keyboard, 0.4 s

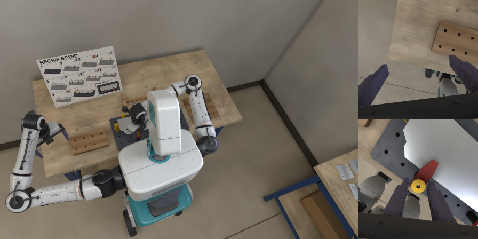R -49 1255 586, 0 100 0, 63 0 77, 38. L -444 1159 446, 0 100 1, 71 0 70, 128. Base. Camera 1328, 13 87 48, 99 -15 0

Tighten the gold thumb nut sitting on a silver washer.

R> a2 w1 x5
